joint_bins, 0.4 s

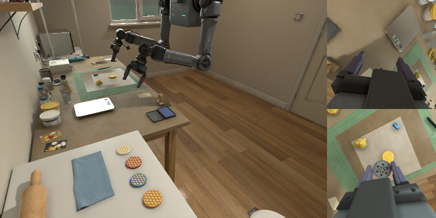R joints -1 2 13 113 -2 -90 8, 478 -364 171, 37 -13 -92, -32 -95 0, 54. L joints 3 10 -15 109 -32 -80 89, 503 145 155, 47 -5 -88, 55 -76 34, 94. Torso joints 590. Base. Camera 834 1156 572, -42 -76 -50, -88 48 1

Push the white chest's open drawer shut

128 128 128 128 128 128 128 125 128 128 128 128 128 128 128 255 128 128 108 128
